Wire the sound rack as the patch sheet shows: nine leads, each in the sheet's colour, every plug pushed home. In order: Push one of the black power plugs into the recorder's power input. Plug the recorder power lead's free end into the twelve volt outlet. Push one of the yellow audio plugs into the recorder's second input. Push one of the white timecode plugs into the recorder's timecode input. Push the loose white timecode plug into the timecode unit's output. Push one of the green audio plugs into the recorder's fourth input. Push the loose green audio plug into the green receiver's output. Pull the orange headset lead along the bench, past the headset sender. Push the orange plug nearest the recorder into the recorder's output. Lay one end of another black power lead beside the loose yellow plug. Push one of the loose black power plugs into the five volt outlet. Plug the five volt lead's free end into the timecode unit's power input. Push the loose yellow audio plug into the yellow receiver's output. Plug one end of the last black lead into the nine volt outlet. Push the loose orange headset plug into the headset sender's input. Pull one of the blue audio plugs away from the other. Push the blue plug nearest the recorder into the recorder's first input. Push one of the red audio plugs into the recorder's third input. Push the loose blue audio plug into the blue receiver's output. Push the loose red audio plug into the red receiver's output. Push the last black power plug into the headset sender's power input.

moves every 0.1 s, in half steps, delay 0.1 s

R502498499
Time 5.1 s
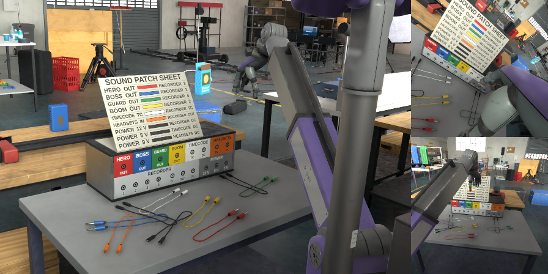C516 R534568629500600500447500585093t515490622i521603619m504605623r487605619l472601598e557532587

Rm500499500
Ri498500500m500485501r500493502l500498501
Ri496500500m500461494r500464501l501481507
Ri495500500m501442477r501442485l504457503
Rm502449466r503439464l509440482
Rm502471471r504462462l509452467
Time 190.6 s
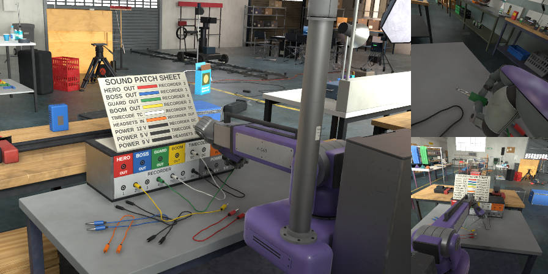C516 R532650666507592539599499483000t518535604i519558604m507533570r492529564l483531557e515604627

R443488472500472500500
R439490474499470503500t502518488l501500500
R439492474499470503500
R441494479499470503500
R442494486499472503500
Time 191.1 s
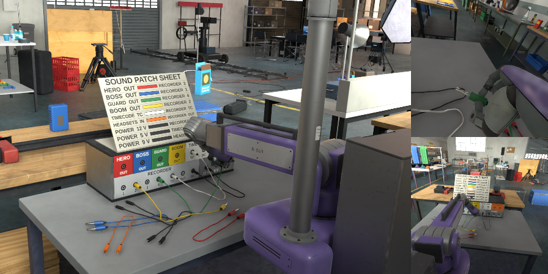C516 R516648660497592539600500509000t518535604i519558604m507533570r492529564l483531557e508602616

R441496490498472505500
R440500493498472505500
R442504496498472505500
R444506500500470504500
R443506505501470506500t502518487i503484490
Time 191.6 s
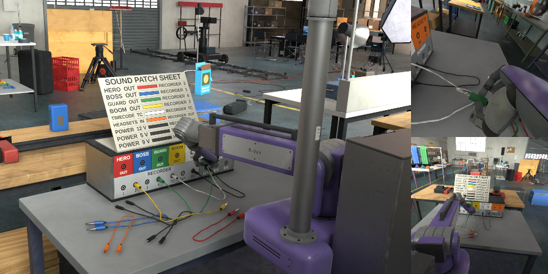C516 R500649658485592535594503533000t518535604i519558604m507533570r492529564l483531557e501602611

R443506505499470507500
R447506507498472505500
R448506511498472505500
R445508519498476505500
R441508525497482503500
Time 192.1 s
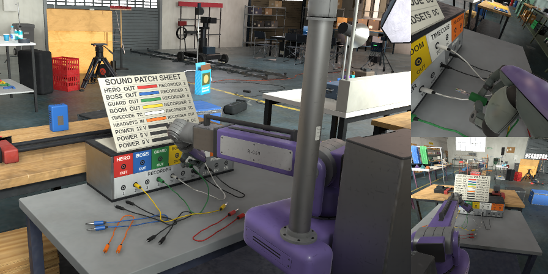C516 R485651660474592529584507554000t518536605i519558604m507533570r492529564l483531557e496603611

R440508537498484501500
R443508544498484501500
R451506543497486503500
R463504535497490503500
R471500530498494501500
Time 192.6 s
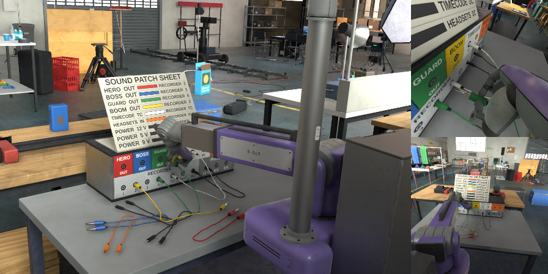C516 R471653670470593523576510564000t518536605i519558604m507533570r492529564l483531557e486604621

R478500525
R481500521
R486500517
R494500511501500502500
R500498504
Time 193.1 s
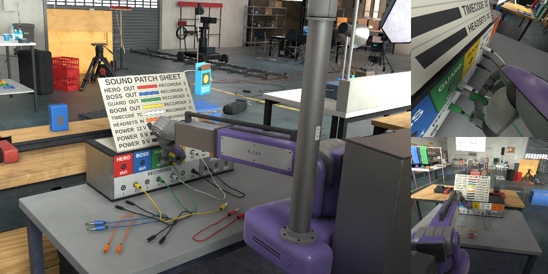C516 R466654675470593522576510564000t518536605i519558604m507533570r492529564l483531557e482604626

hold
hold
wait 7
R504498500
hold
hold
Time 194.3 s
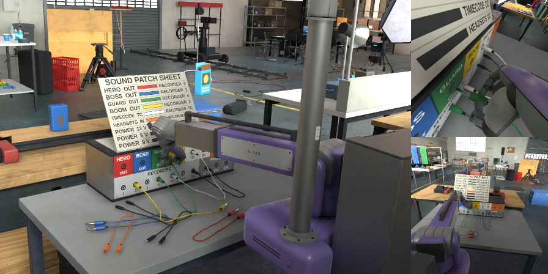C516 R466654675469593522576510564000t518536605i519558604m507533570r492529564l483531557e482604626

hold
R500496500t503519485i503483489
R498496501497502499500t503520484i503482488
R498494501497504497500
R498494501497506497500
R498494501497504497500
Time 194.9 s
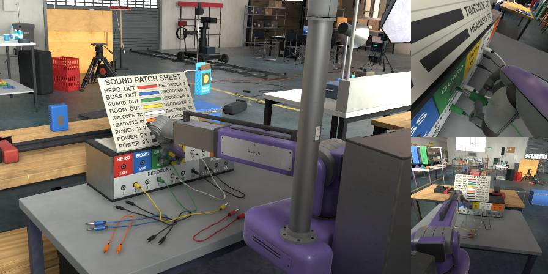C516 R466653675471593521577510563000t518536604i519559604m507533570r492529564l483531557e480604627

hold
R499496503
R499498503
R499498503
R499498503
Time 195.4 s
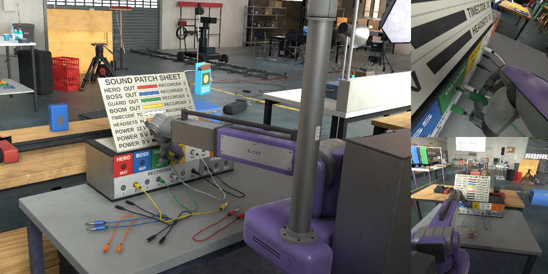C516 R465653676472594520578510562000t518536604i519559604m507533570r492529564l483531557e478603628

R498498505
R498498505
R499498507
R497498508
R495498509
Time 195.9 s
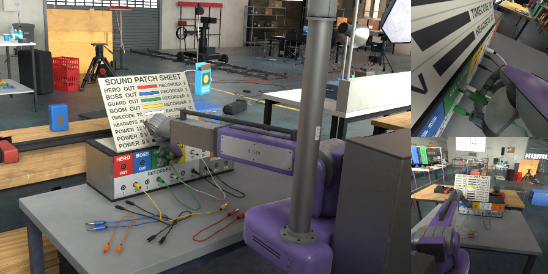C516 R463653677472594520578510562000t518536605i519559604m507533570r492529564l483531557e477603630

R495498509
R495498509
R504498498
hold
hold
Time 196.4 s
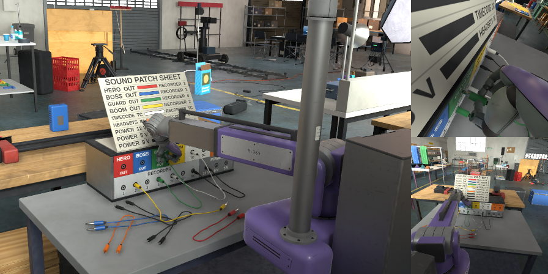C516 R463653678472594520578510562000t518536605i519559605m507533570r492529564l483531557e477603631

hold
hold
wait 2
R503498501
R500498504
R499498507
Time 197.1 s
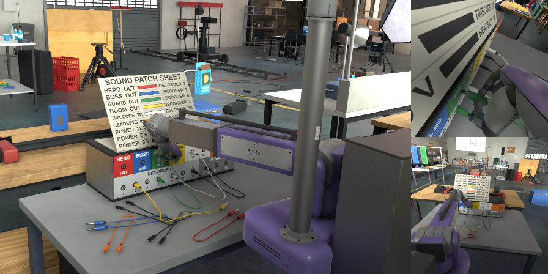C516 R463653678472594520578510562000t518536605i519559605m507533570r492529564l483531557e476603631

R497498508
R495498509
R495496509
R495496509
R495498509
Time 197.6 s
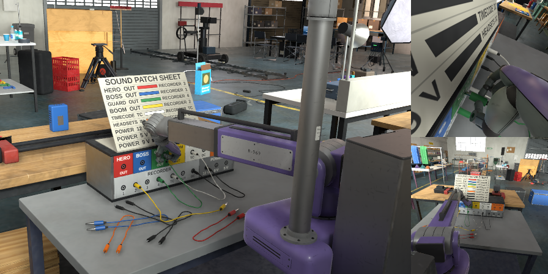C516 R462653679472594520578510562000t517536605i519559605m507533570r492529564l483531557e475603632

R493498509
R489498511
R488498514
R488498514
R490498513
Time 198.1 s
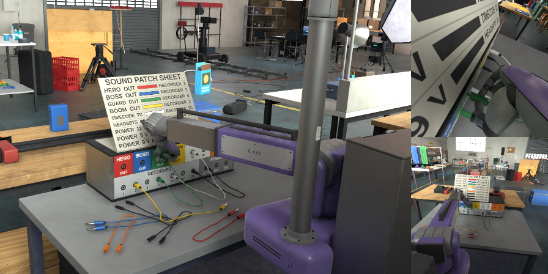C516 R461653681472594521578510562000t517536605i519559605m507533570r492529564l483531557e474603634

R492498512
R492500512
hold
hold
hold
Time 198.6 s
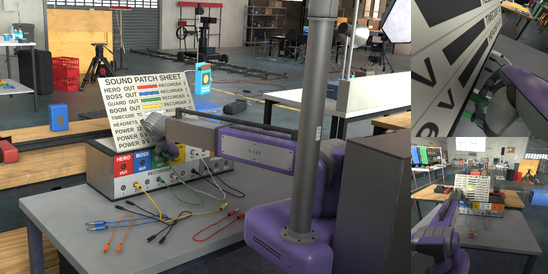C516 R460653682472594521578510562000t516537605i519559604m507533570r492529564l483531557e473604635

hold
hold
Rt506520483i504483489
hold
R496500506500500500500
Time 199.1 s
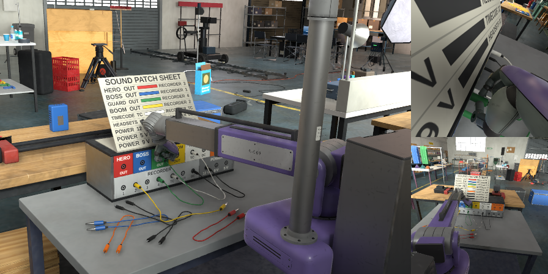C516 R460653682472594521578510562000t516537605i519559604m507533570r492529564l483531557e473604635

R497500503
R499502503t504513491i502489494r500500499
Rt500502498i500498499r500500499
Rt499500500i500501500r499500500
Rt499499500r499500500
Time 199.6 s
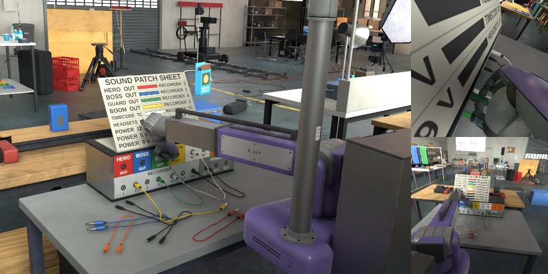C516 R460653682472594521578510561000t516536605i518561605m507533570r492529564l483531557e473604634

Rt500499500r500500499
Rt501498500i500500499r500500499
Rt501495500i500503500
Rt501491500i499507501m500502505r500501506l500500502
Rt502493500i499507501m500501510r499501507l500500508
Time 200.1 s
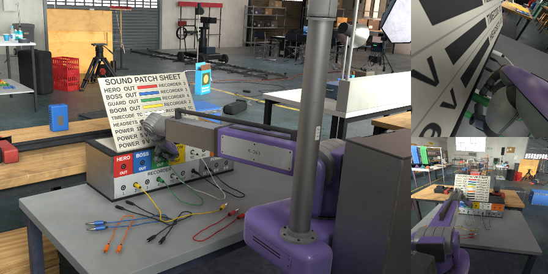C516 R459654682472594521578510562003t516530605i518564605m507533571r492529565l483531557e473604635

Rt501498499i499503500m500502509r499500505l500500506
R505494496m499502508r499501504l499501510
R509488492r500501503
R515480485i500499500r500501503
R520470476m500501503r500501503
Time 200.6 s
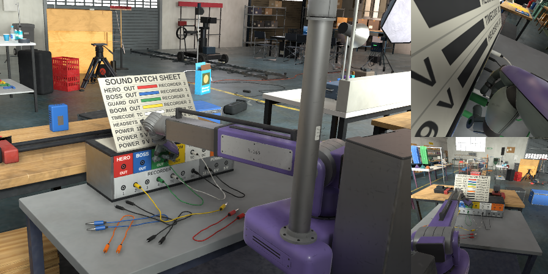C516 R461652681472594521578510562008t517528604i518568605m506535582r492531575l482531568e474602633

R520464465r500501503l501501502
R511468454500498500500l501501502
R501476447503492501500m500500502
R493488449503484503500
R488494451506474504500m500500502
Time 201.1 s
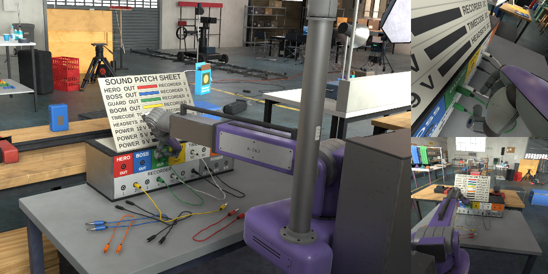C516 R462646670470593521575509566008t517528604i518567605m506536586r492532578l482532570e478597622

R480496448506468504500
R474496439507466506500
R467498433507464506500
R465500432509464507500
R460502432509464507500
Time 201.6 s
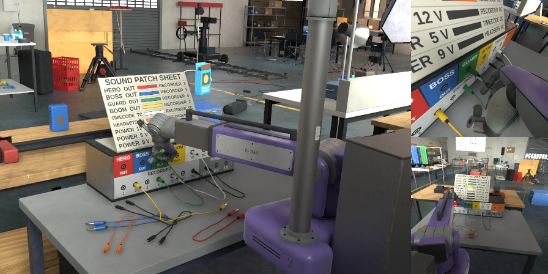C516 R454645654461591517552507585008t517528604i518567605m506536587r492532578l482532570e483599606

R463504433507464506500
R462504431507464506500
R463504429507464506500
R462506431507464506500
R462510436507464506500
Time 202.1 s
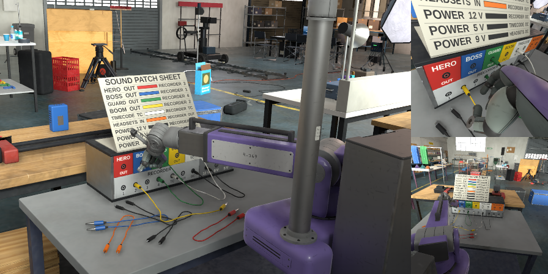C516 R443647637453588509523502597008t517528604i518567605m506536587r492532578l482532570e486603592

R470512441504464505500
R476514443502462504500
R479514450501462502500
R479514455501462502500
R479514457498462501500
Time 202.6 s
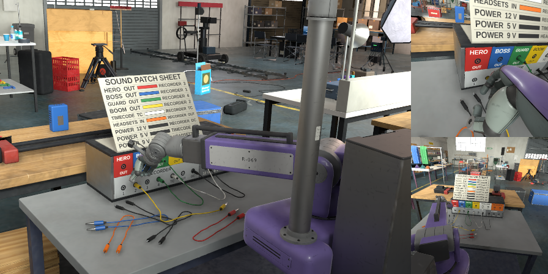C516 R436651622451587496491499600008t517528604i518567605m506536587r492532578l482532570e489607585

R481516456498462501500
R482516458498462501500
R482516458498462501500
R479516457498462501500
R479518455498462501500
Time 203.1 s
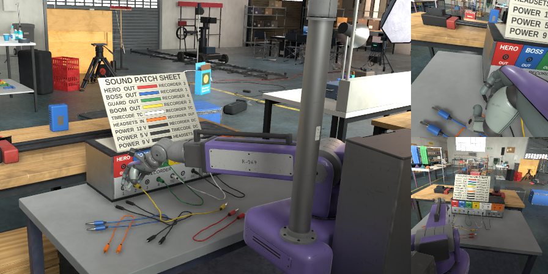C516 R430655610455587480459499591008t517528604i518567605m506536587r492532578l482532570e490610585

R479520457498464501500
R479522457500462500500
R479520455500462500500
R479518455498462501500
R479518455498462501500
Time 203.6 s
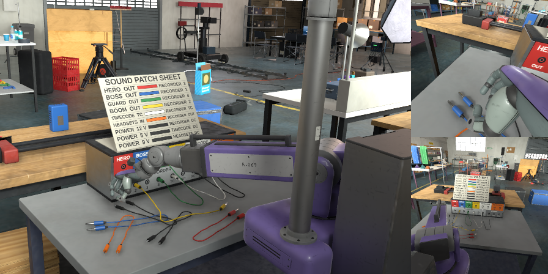C516 R425661598463587467433499574008t517528604i518567605m506536587r492532578l482532570e487615585

R479518455498462501500
R478520453498462501500
R478518453498462501500
R478518453498462501500
R480516452497462499500
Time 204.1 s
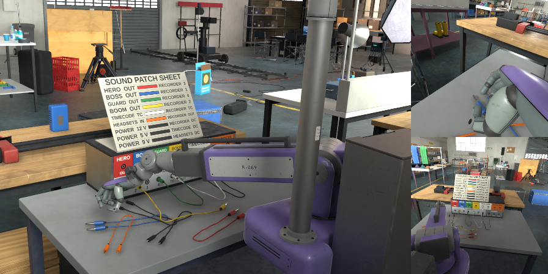C516 R419666586476587457412499548008t517528604i518567605m506536587r492532578l482532570e480619586

R480516454499462498500
R481516456500462500500
R479518457498464501500
R479516461498468501500
R481514467498472501500
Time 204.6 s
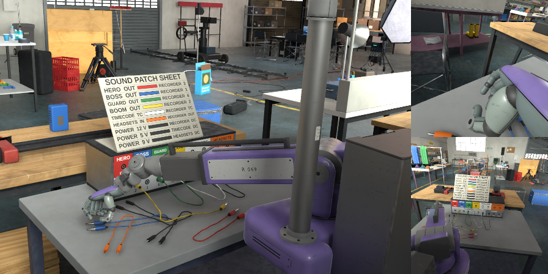C516 R414671575490587452402500519008t517528604i518567605m506536587r492532578l482532570e470624587

R489510474500478500500
hold
R500498496
hold
hold
R500502496498496501500
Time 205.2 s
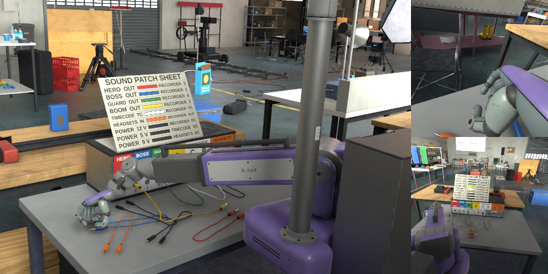C516 R413672571495587451400500509008t517528604i518567605m506536587r492532578l482532570e466625587

R498504490498494501500
R499502492500494500500
hold
hold
B499499500
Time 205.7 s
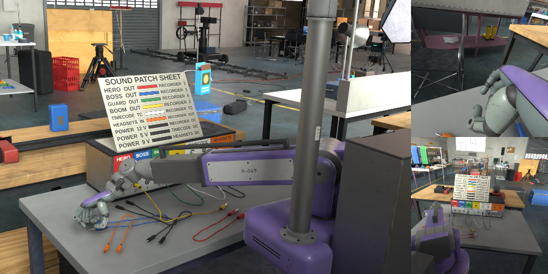C516 R412673570497587451400500506008t517528604i518567605m506536587r492532578l482532570e465626587

B493494500
B482484500
B471474500
B465469500
B466469501
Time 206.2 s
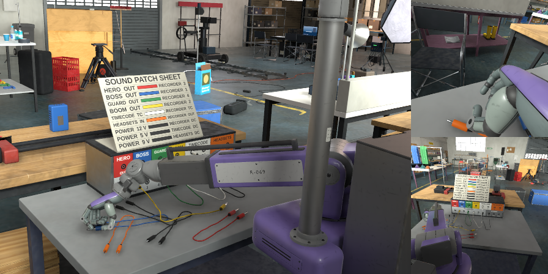C516 R424673566497587450400500506008t517528604i518567605m506536587r492532578l482532570e479625582

B473475501
B483485500
hold
hold
hold
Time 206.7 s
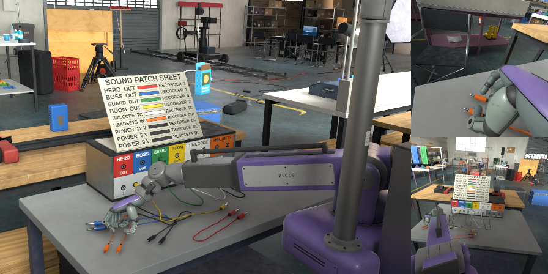C516 R437673562497587451400500506008t517528604i518567605m506536587r492532578l482532570e489626579

hold
hold
R503508501
R503518501500498500500
R503532501500496500500
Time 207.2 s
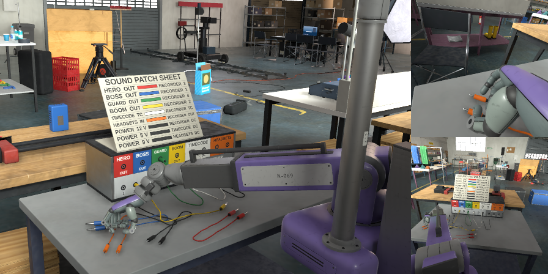C516 R437674563497587451400500506008t517528604i518567605m506536587r492532578l482532570e489627580

R501540502500494500500
R502538504500494500500
R503528503
R503514501500498500500
R502502499
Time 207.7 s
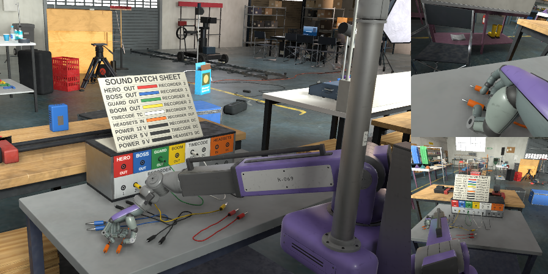C516 R437683563499587450400500502008t517528604i518567605m506536587r492532578l482532570e487634581

hold
hold
R502500499
R502504499
R504506498
R506508498
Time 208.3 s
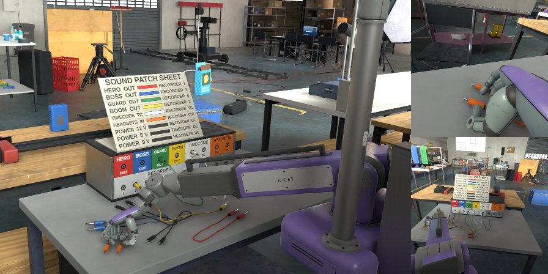C516 R437684563499587450400500502008t517528604i518567605m506536587r492532578l482532570e487635581

R506508498
R504508498
R502508499
R502508499
R500506500
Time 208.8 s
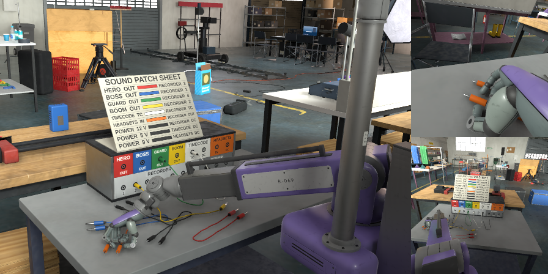C516 R437686562499587450400500502008t517528604i518567605m506536587r492532578l482532570e487637581

R500506500
R503506501
R503498501
hold
hold
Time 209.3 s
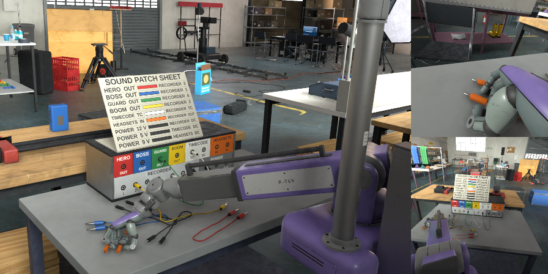C516 R437687562499587450400500502008t517528604i518566605m506536587r492532578l482532570e487638581

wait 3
Rt500501500i500499500
Rt500505501i500496500
R502498499498500501500
Rt500504500i500495499
Ri501495499
Rt500502500i501495499
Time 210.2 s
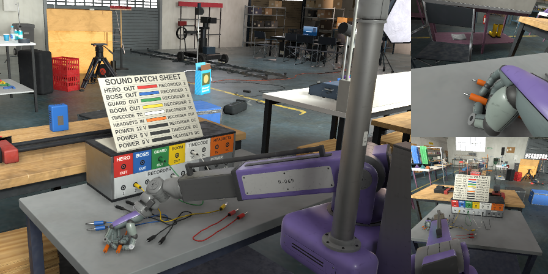C516 R437687562499586450400500502000t517534604i518561604m506536587r492532578l482532570e487638581

Rt500502500i501495499
R503498501t500503500i500498500
Rt500500499i500499499
R502500499t500502498i500497498m500499496r500499496l501500497
Rm500498496l501499496
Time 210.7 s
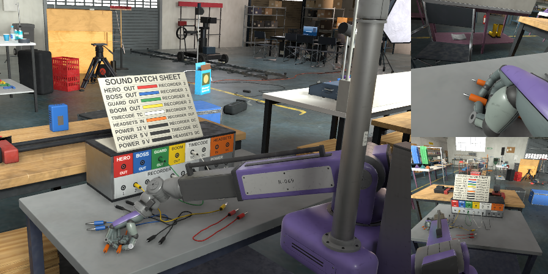C516 R437687562499586450400500502000t517534604i519558604m506536586r492532577l482532569e487638581

Rt501504498i501496498m500498496r500499496
Ri501496498m500498496r500499496l501499496
R503500501m500498496r500499496l502500496
Rt499501499i500497499m500499496r500499496l501500496
Rm500500497r500499496
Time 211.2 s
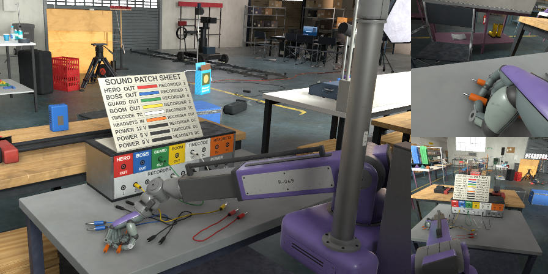C516 R437687562499586450400500502000t518536604i519558604m507533579r492530571l483531563e488638581

Rl500500501
hold
Rt500501499i501496498l500500501
Rt500502499m500500499r500500498
Ri501495498m500500498r500500497l501500499
Rm500500497
Rm500500497r500500496l501500498
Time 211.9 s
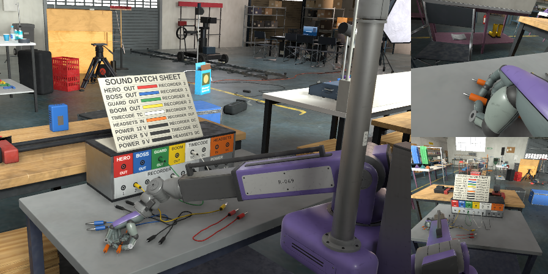C516 R437687562499586450400500502000t518536604i519558604m507533576r492529568l483531561e488638581

hold
R502496499t499503498i501494497
R502490499t500507496i502491495
R500480500t500508495i502490494m500499498r499500497l501500500
R501470502t500505497i500494496m500499497l501500499
R502464504t500503497i499495497l501500498
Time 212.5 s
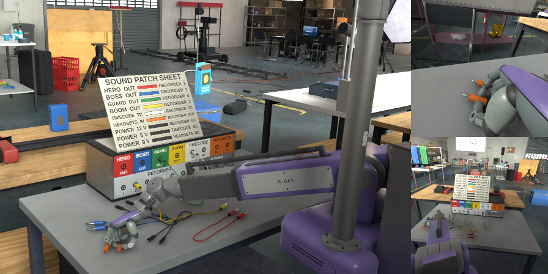C516 R437685562499586450400500502000t517536604i521557604m507533573r492529566l483531559e487635581

R503464507m500500498
R503466512r500500498
R504466516i501495497
R507468517500504500500
R508468518500510500500
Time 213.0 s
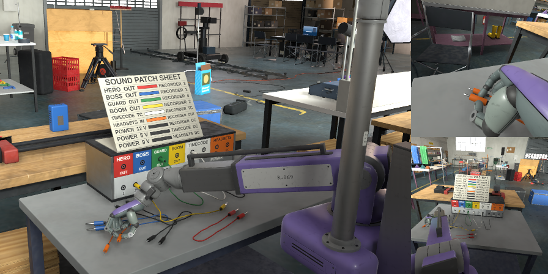C516 R437676565499586450400500502000t518536604i519557604m507532570r492529564l483531557e488628583

R508466518500518500500
R509462522500522500500
R510454528500526500500
R510450535500526500500
R510450539500526500500
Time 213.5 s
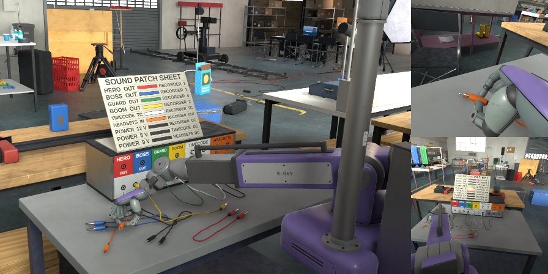C516 R439667571490586451402500519000t518536604i519557604m507533570r492529564l483531557e495620583

R512448543500524500500
R513448547503524501500
R514448548503526501500
R514448548500526500500t500504497i501494497
R514452544500526500500t500505496i501493496
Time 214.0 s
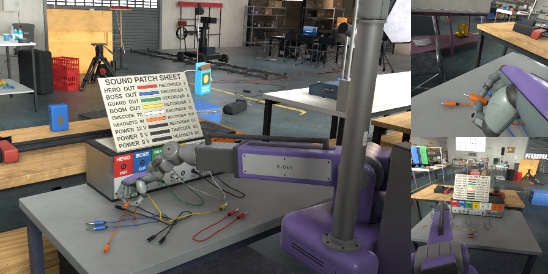C516 R441654583480587455409500541000t518536604i519557604m507533570r492529564l483531557e501609586

R516462539500526500500t501506495i502492495
R515466535500526500500t501507495i502491495
R515468535500526500500t501506496i502492496m500500499
R514470533502524499500t500503497i500495497
R517470534503524501500
